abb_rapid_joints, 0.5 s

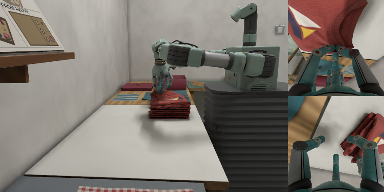R joints 102 45 -90 110 137 -106 7, 463 -186 135, 1 14 -99, -3 99 14, 65, tips 0 -41 147, 35 20 146, -35 20 146. L joints 98 12 -86 93 130 -101 -31, 480 -52 131, 2 -20 -98, 80 58 -10, 3, tips 0 7 148, 9 -6 148, -8 -6 148. Torso joints 237. Base. Camera 494 1299 368, 5 -98 -20, -100 -5 -2
T_ROB_R: MoveAbsJ [102.3,45.2,-90.2,109.8,137.3,-106.0,7.2], vmax, fine, tool0;
T_ROB_R: g_MoveTo 65.4;
T_ROB_R: Set_thumb [0.0,-40.8,146.6];
T_ROB_R: Set_index [35.2,20.4,146.4];
T_ROB_R: Set_middle [-35.2,20.4,146.3];
T_ROB_L: MoveAbsJ [98.0,12.2,-85.9,92.8,130.0,-101.1,-31.0], vmax, fine, tool0;
T_ROB_L: g_MoveTo 2.9;
T_ROB_L: Set_thumb [0.0,7.1,147.7];
T_ROB_L: Set_index [8.9,-6.1,147.8];
T_ROB_L: Set_middle [-8.3,-6.5,148.2];
Set_torso [236.6];
Set_base [0.0,0.0,0.0];

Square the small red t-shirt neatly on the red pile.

T_ROB_R: g_MoveTo 66.0;
T_ROB_R: Set_thumb [0.0,-40.1,146.6];
T_ROB_R: Set_index [34.5,19.9,146.4];
T_ROB_R: Set_middle [-34.9,20.1,146.3];
T_ROB_L: MoveAbsJ [95.7,17.4,-82.4,98.0,127.5,-97.4,-32.3], vmax, fine, tool0;
T_ROB_L: g_MoveTo 29.6;
T_ROB_L: Set_thumb [0.0,-18.7,131.3];
T_ROB_L: Set_index [-21.0,12.1,123.4];
T_ROB_L: Set_middle [22.2,12.6,122.4];
Set_base [0.1,0.0,0.0];
